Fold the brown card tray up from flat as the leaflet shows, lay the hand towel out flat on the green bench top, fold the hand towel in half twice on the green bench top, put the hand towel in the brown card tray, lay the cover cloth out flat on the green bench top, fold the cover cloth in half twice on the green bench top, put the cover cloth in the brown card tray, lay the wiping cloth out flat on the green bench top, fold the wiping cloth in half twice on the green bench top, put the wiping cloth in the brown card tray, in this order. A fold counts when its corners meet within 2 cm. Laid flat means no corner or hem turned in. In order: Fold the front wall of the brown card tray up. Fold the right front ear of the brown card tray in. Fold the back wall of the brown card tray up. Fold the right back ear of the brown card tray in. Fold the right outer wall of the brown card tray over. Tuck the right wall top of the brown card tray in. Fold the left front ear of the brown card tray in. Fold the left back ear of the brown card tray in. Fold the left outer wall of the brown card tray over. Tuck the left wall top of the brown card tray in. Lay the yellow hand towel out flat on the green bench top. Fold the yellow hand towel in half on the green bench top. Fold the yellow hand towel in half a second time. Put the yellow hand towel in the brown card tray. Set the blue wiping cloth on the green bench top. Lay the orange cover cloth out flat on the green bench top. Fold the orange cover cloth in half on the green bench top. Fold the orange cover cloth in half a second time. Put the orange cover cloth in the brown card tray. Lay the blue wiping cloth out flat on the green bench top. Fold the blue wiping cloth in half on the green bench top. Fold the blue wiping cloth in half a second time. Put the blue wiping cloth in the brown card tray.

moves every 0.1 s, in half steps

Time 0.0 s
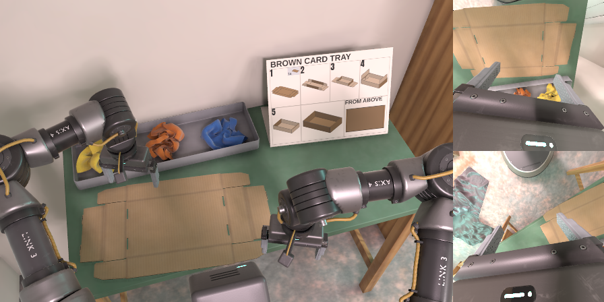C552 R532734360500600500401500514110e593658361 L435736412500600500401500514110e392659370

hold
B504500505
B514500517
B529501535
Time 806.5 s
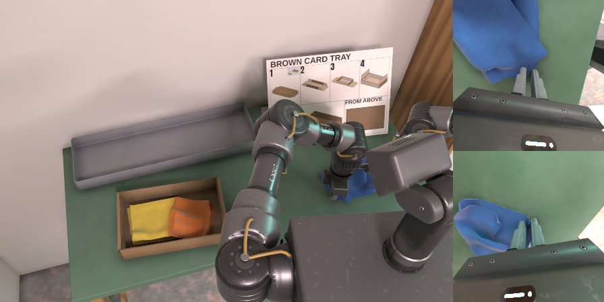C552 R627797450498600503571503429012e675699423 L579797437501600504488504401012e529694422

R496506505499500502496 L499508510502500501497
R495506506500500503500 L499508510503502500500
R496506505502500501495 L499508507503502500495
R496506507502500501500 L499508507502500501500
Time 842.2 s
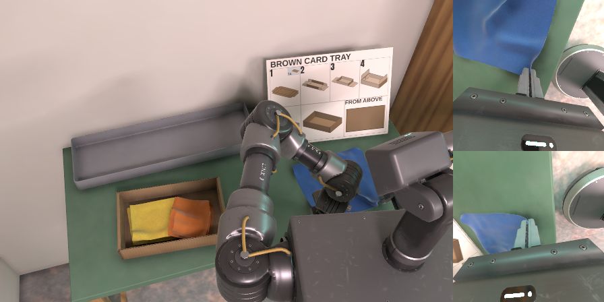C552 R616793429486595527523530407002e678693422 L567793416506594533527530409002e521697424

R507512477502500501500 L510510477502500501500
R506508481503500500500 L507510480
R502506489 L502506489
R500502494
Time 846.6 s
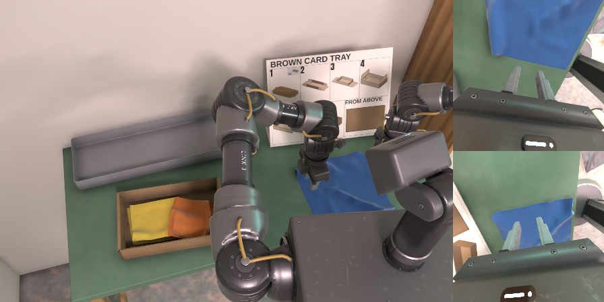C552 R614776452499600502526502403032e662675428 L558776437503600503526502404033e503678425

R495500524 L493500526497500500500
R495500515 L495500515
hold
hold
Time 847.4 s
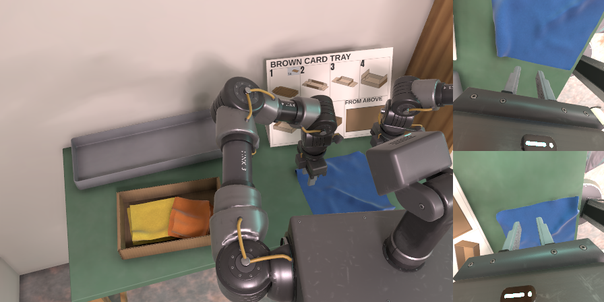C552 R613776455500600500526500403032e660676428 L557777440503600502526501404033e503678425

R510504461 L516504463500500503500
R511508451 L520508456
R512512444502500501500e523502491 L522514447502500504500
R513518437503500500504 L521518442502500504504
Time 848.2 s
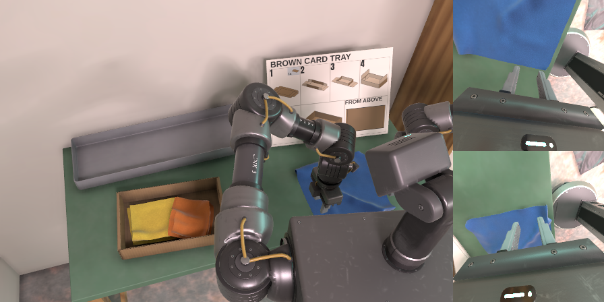C552 R618784433500600502526502403035e669680426 L565784419500600503526503404034e514684425

R510536455 L511536457500500500500
R505534464 L506536466
R504530474 L505532473
R504526483 L504526480
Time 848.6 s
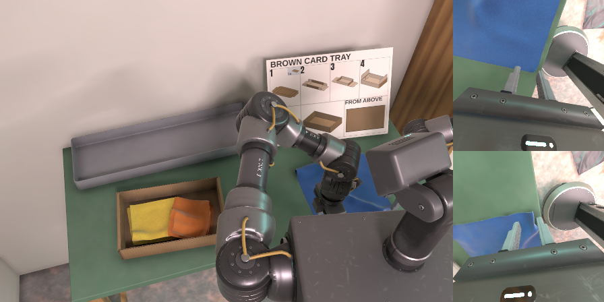C552 R620791425500600502526502403033e670686426 L567791412500600503526503404034e518691425

R504516490e500510500 L504516490
L501506496
hold
hold
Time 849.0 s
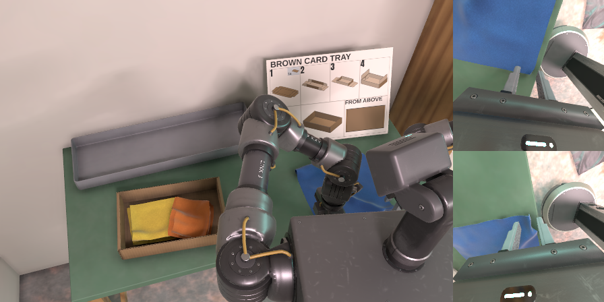C552 R621793424500600502526502403033e670687426 L568793410500600503526503404034e518693425

hold
R500510500500500500497 L500510497500500500503
R501520498 L501520496
R500528497500500500507 L498526496
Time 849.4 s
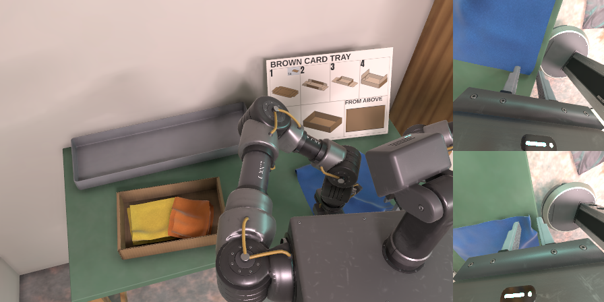C552 R621795424500600502526502403032e670689426 L568795410500600503526503404037e519694424

R500524497 L498522499500500500495
R498516499 L498514499
R500506500500500500494 L500506500500500500490
R500506503 L500504503
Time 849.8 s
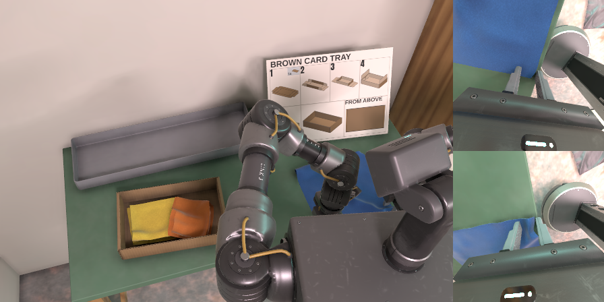C552 R621797424500600502526502403030e670692426 L568797410500600503526503404027e519696424

R500506506500500500490 L499504504500500500494
R500506506 L499504507
R500506506500500500494 L499504507500500500495
R499506507502500501500 L498504509
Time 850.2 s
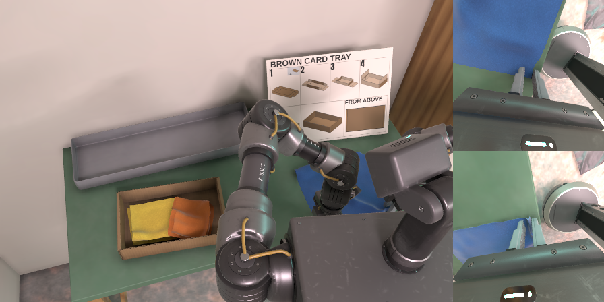C552 R620797425499600503526503403014e670692426 L568797410500600503526503404017e519696424

R499506507502500501496 L495504509502500501494
R501506508 L496504510
R501506508500500500497 L498504509502500501496
R499506510 L498504509503500500500
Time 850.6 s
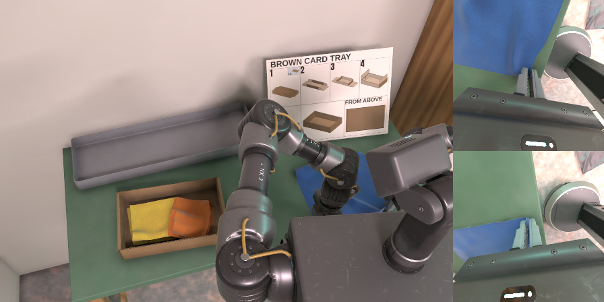C552 R620797426499600504526504403006e670692426 L567797412499600504526504404006e519696424

R499504507503500500500 L496504507503500500495
R499506507 L496504507502500501500
R499506504500500500495
hold
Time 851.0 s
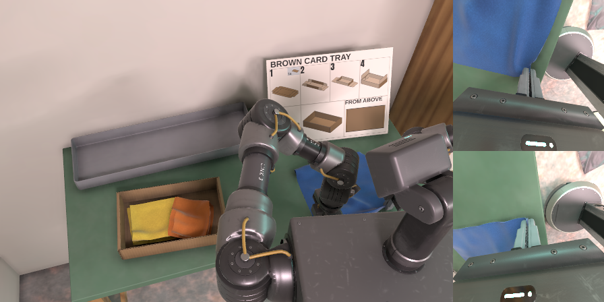C552 R620797427499600505526505404002e670692426 L567797412499600505526506404002e519696424

hold
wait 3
R499496502 L497494503
R500484500e499482502 L499484502500500497500e497480500
R500476497 L500476500
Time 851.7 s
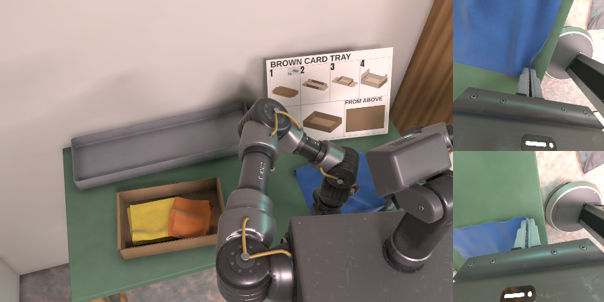C552 R620796427499600505526505404002e670690426 L567796413499600505526505404002e518694424

R500470494 L500472497500500497500
R502472494498500499500 L501470496500500497500
R501470498 L501468496500500497500
R500470500497500500500 L503468497500500497500
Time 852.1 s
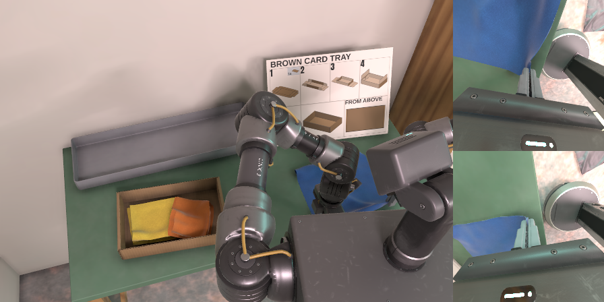C552 R620790426499600505526505403002e670686426 L567790412502600505526505404002e517689425

R501466498 L500466497
R501462498497500500500 L500464497498500499500
R500460497 L501462493
R498456499498500499500 L501460493497500500500
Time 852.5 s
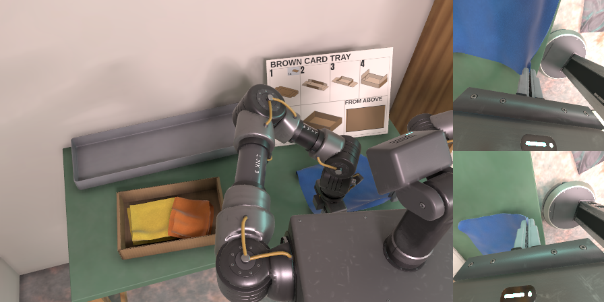C552 R620783426499600503526503403002e672680425 L567783411503600505526504404002e515684425

R500454497497500497500e495458496 L501456493497500500500
R501452496 L498452496497500500500
R501452496496500499500 L500450494
R501448493 L500448494497500500500
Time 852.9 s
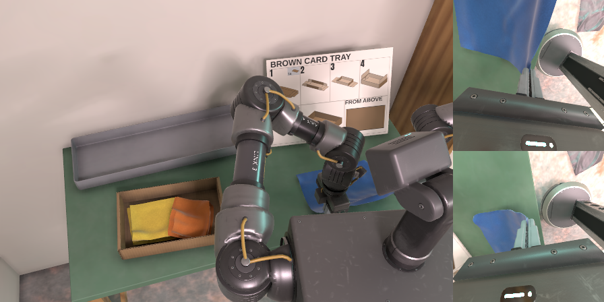C552 R620773425500600502526502403002e672672423 L567773410503600503526502404002e514677424

R501444493 L500444494
R501442493498500499500 L498442496497500500500
R501440493 L498438496498500499500
R499434492e507446480 L500434494
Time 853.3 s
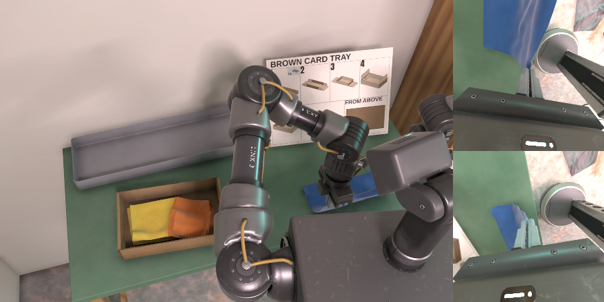C552 R621762424500600501526501403002e674663421 L567762409503600502526501404002e511668423

R501430490 L501428493
R502428489 L502426491e493436481
R501428490 L502426494
R499432502 L499432504
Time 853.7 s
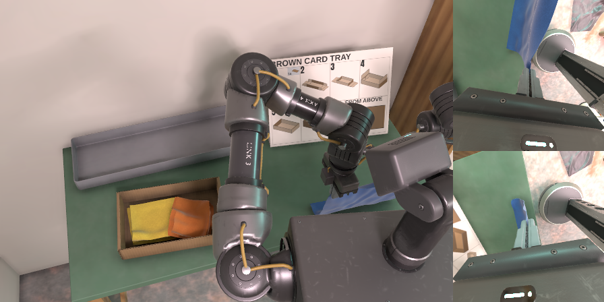C552 R621747422500600501526501403002e676652415 L567747408504600502526501404002e509655420

R494440519e500458479 L496442517
R489462543 L489464540
R486488562 L484490558
R484520571 L480520565
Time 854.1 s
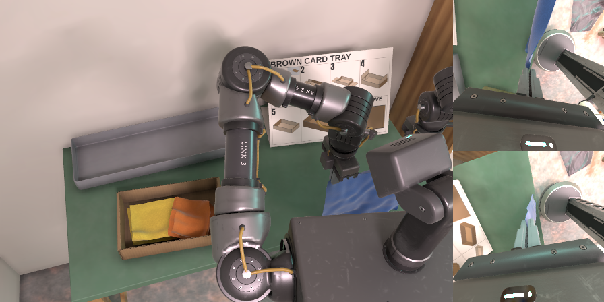C552 R619739429500600500526500403002e674647414 L566739414503600502526501404002e505650418

R485536566 L482538561
R490532542 L489532540
hold
hold
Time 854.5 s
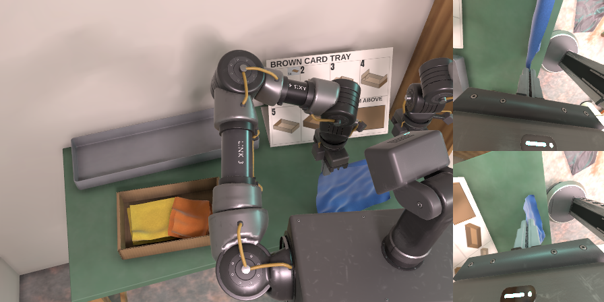C552 R617744439500600500526500403002e670652418 L563744424504600501526500404002e503655419

hold
hold
hold
R492522525e484508512 L492522527
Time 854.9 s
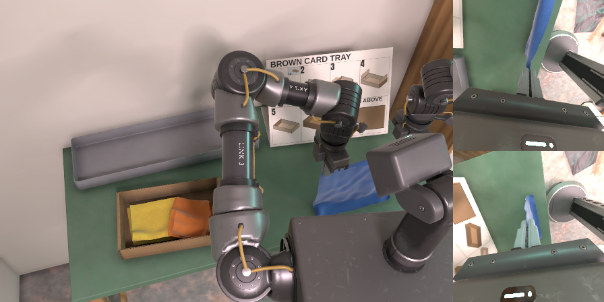C552 R617744438500600500526500403002e670651417 L563744423504600502526501404002e503655419

R486542546 L486542549
R483554556 L484554561
R483554556 L484554558
R487552552 L485550553
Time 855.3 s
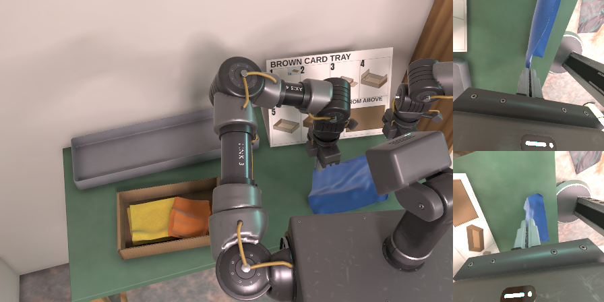C552 R614753448500600500526500403002e663658423 L560753433503600501526500404002e502662422

R488550548 L488548548
R488550545 L489550546
R488552545 L489554546
R489552543 L488554545
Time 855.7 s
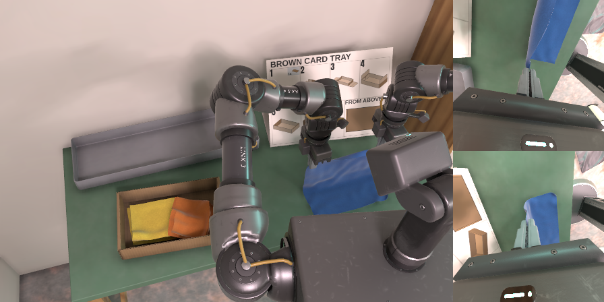C552 R611764457500600500526500403002e657666427 L558764443503600501526500404002e503670424

R489550543 L486552541
R490546539e468530512 L490546536
R494542534 L494542532
R492538533 L492538530
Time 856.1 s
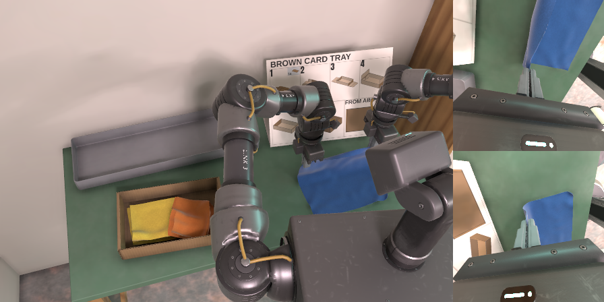C552 R610773465500600500526500403002e650673430 L556773450504600501526500404002e504677425

R492536533 L491536532
R491536532 L491536532
R491536529 L492536530
R492534525500500500500e481542507 L492532527
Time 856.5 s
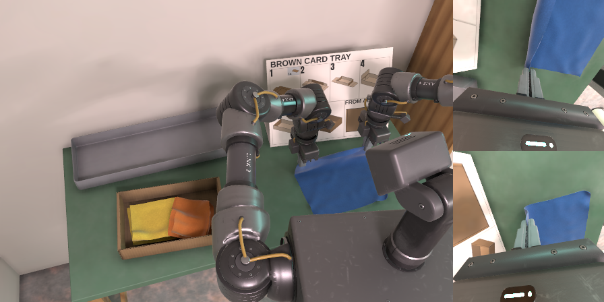C552 R608781472500600500526500403002e644680432 L554781457504600501526500404002e507683425

R493530523 L493528523
R496528520 L494526522
R493526520 L496526520
R493524520 L493526520
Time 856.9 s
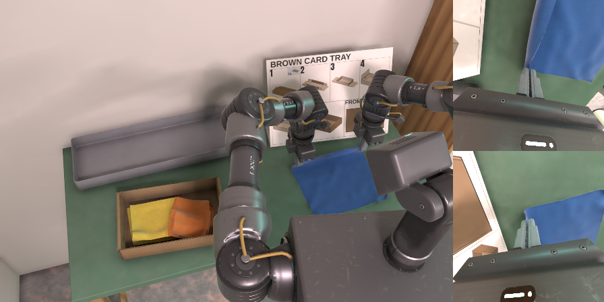C552 R606787476500600500526500403002e639687433 L553787462503600501526500404002e509688426

R494524519 L494522519
R494522519 L494520519
R496522517 L494520519
R494520519e473532498 L497518519
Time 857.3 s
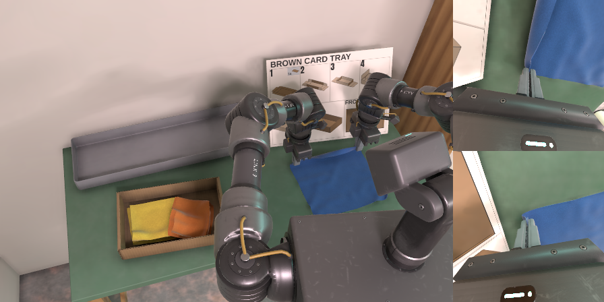C552 R605792480500600500526500403002e633693433 L552791466504600501526500404002e512692425

R496518517 L497518516
R496512510 L498512511
hold
hold
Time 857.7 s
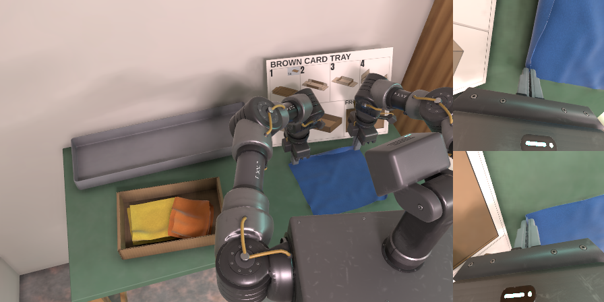C552 R605794483500600500526500403002e629697432 L551794469504600501526500404002e514694425

hold
hold
hold
R499496504502500501500 L497496503
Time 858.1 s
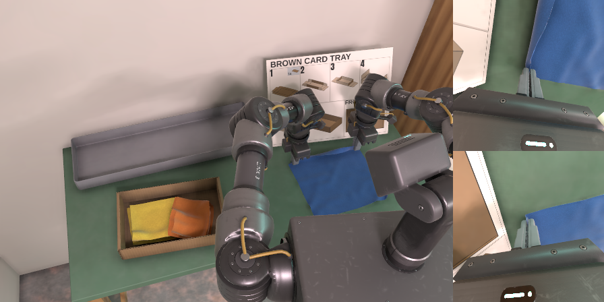C552 R605794483500600500526500403002e630697432 L551794468504600502526501404002e514694425

R499492507 L498492506502500501500
R499490510504500501500 L496490507
R499490510504500501500 L496492510503500500500
R498494511 L495496512
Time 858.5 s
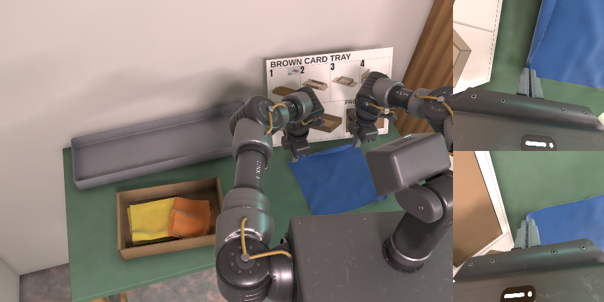C552 R605792485499600503526503403002e630695432 L551792470503600503526502404002e514693425

R497500513 L495502512
R498508511 L495510509
R498514509501500498500 L495514509
R499516507 L498514506
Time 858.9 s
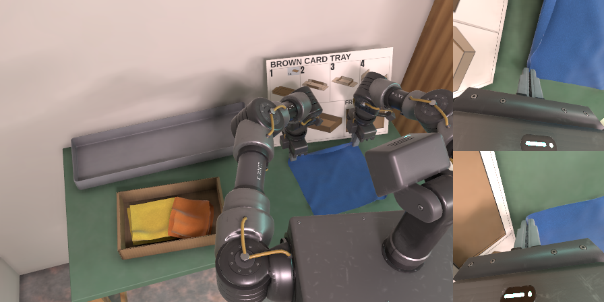C552 R604794487499600503526503403002e627698432 L550794472504600503526502404002e515695425

R499512504 L499510504
L502506501
L500502500
hold
R500500500
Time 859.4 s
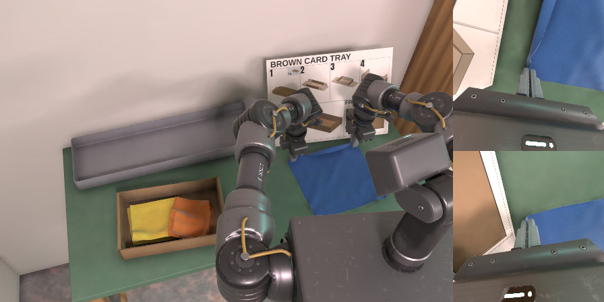C552 R604795487499600504526504403002e626699432 L550795473503600503526502404002e516696425

hold
hold
R502502501500500500514 L497502503500500500515
R500502503500500500510 L498502506500500500510
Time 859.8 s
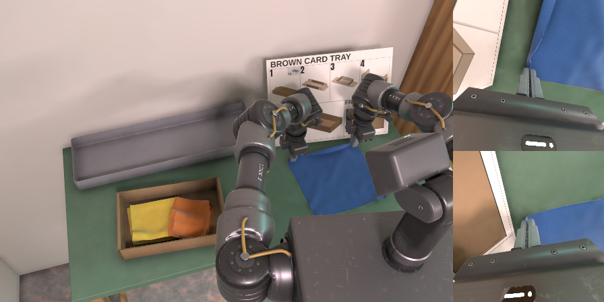C552 R604796487499600503526504403002e625700432 L550795473504600503526502404002e516697425

R500504506 L498504506
R498504506 L499504504
R496504505 L499504504
R496500505 L500502503
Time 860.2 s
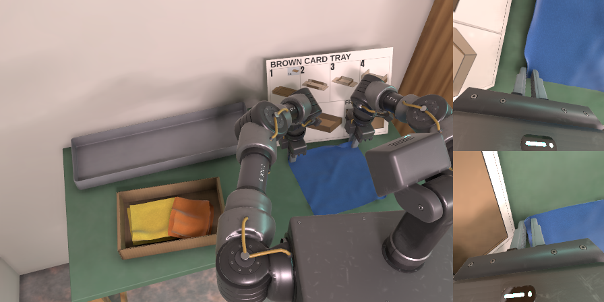C552 R603796488499600503526503403012e623701431 L549796474503600503526502404012e517698424

R499500504 L500500503
R500498503 L500498503
R500490503 L500490503e501502498
R500480503500500500504 L500480500502500501504
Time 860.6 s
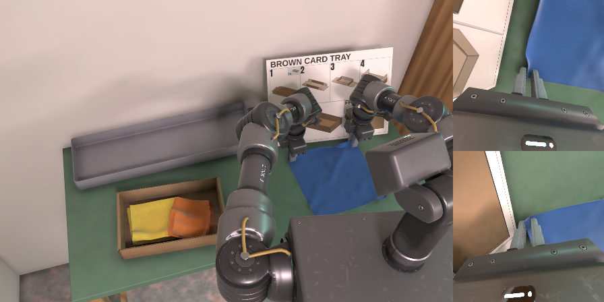C552 R603796489499600503526503403012e621702431 L549796475504600503526502404012e518698424

R501470496 L500472494
R505466485500500500506 L502466486500500500510
R506462481 L506464481
R506468478 L507470480
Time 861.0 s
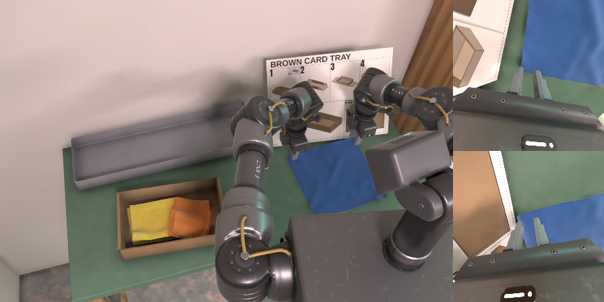C552 R604789487499600504526504403022e628694432 L550789473503600504526503404022e514693425

R503480484 L506482484
hold
R498500499
hold
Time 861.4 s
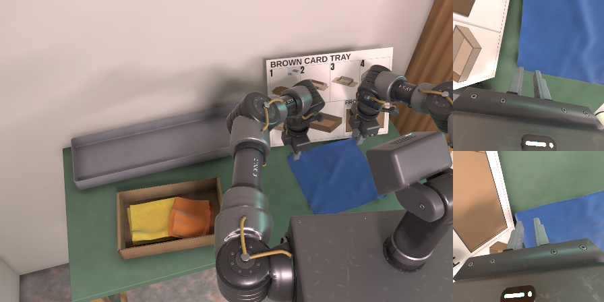C552 R604787486499600504526504403022e631692433 L550787471503600504526503404022e512691425

R500500500
hold
hold
R501500498 L501498498
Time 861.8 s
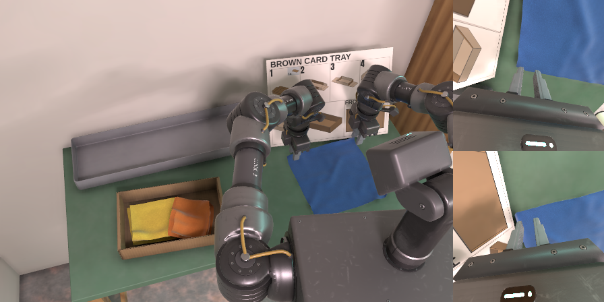C552 R604787486499600503526503403022e631692433 L550787471503600503526502404022e512691425

hold
R503500500
hold
L500500500
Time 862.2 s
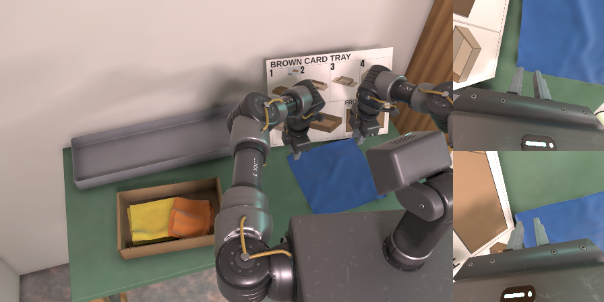C552 R605787486499600503526503403022e631692433 L551787470503600503526502404022e512691425

R498500499
hold
hold
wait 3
R503494487 L505494485
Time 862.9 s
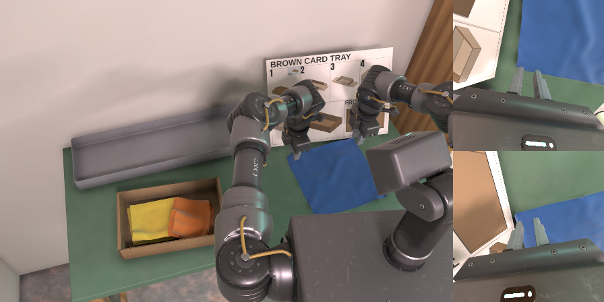C552 R605787485499600503526503403022e631692433 L551787471503600503526502404022e512691425

R508488473497500500500 L508488470499500502500
R514482459 L514482454
R518480449497500500500 L517482444499500502500
R521482436496500499500 L519482432497500500500
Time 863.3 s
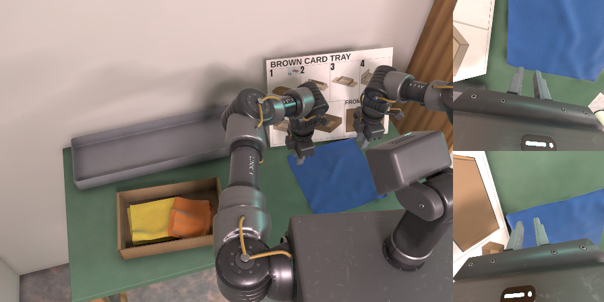C552 R607784478499600502526502403022e641687432 L553784463503600503526502404022e508688426

R525484426 L523486422496500502500
R526492419 L524494415
R526500412497500500503 L528500410
R526510412 L528508410499502502500
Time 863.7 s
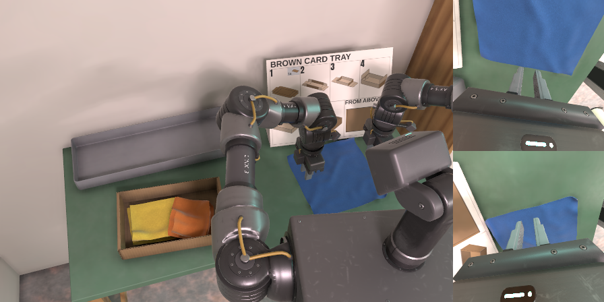C552 R612782462500600501525501403022e656684430 L558783446502600501526501404022e506686426

R525514416 L527514415499502502503
R519518429500500500495 L525518426499500502500
R513518440 L521518436499500502496
R511518451 L515518449499500502500
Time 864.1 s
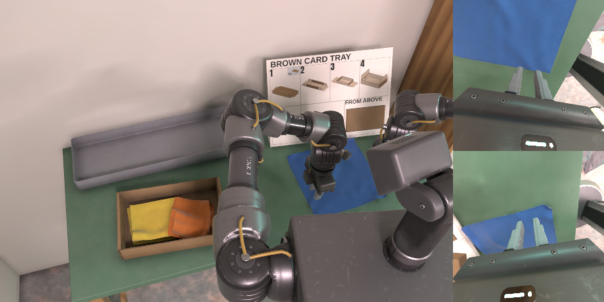C552 R616786447500600501525501403020e665687428 L563786431501600501526501403025e508689426

R510516461 L511516460
R507510477 L507510477
L504504490
hold
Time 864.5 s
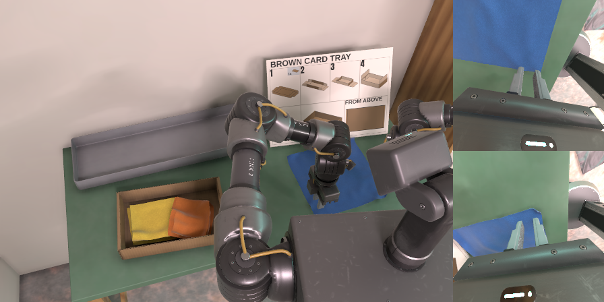C552 R618788442500600501525501403020e668688427 L565788425500600501526501403021e510691425

hold
hold
R498500499
hold
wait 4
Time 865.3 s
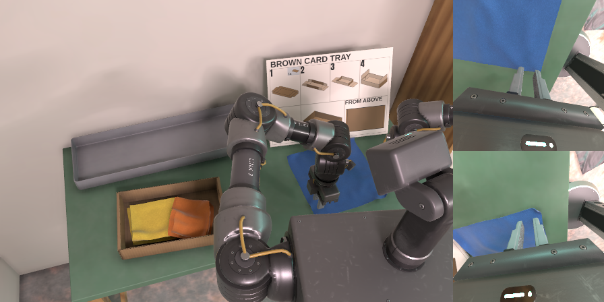C552 R617788442500600500525500403020e668688427 L565788425500600501526501403021e510692425

R499500502 L499500502
hold
hold
hold
R497512503 L503512497
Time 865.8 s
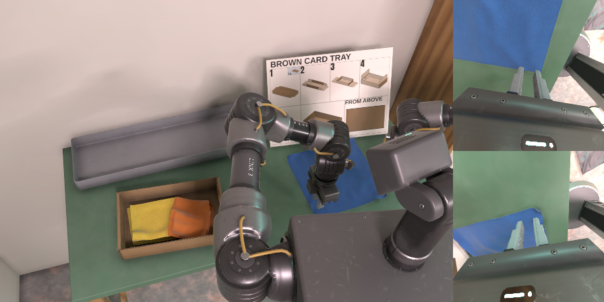C552 R617788442500600500525500403020e668688427 L564788425500600501526501403021e510692425

R495524503e488512505 L504524493
R495530503 L502534491
R497528503 L500532494
R499528502 L500532497
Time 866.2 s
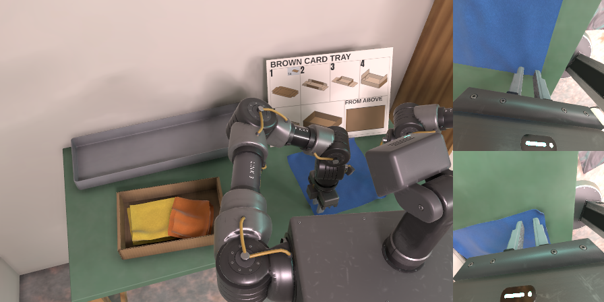C552 R616793443500600500525500403020e666691427 L565794424500600501526501403021e511696425

R500526500 L500528497
R505518497 L501518498
R510506495
R514502491 L500504500
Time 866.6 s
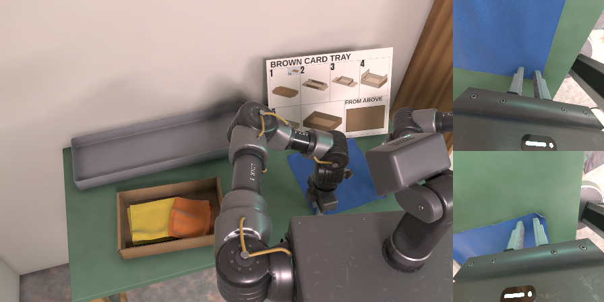C552 R617797443500600500526500403020e666694427 L565797424500600501526501403021e512699425

R515500489
R513500488
R512500489
R509502492
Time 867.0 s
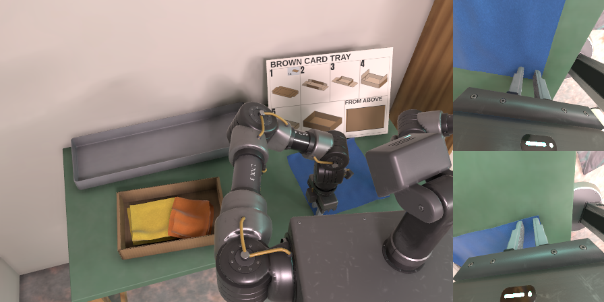C552 R620797440500600500525500403020e669694426 L565797424500600501526501403021e512699425

R507504495
R503504497
R501504498
R502504494 L503502497
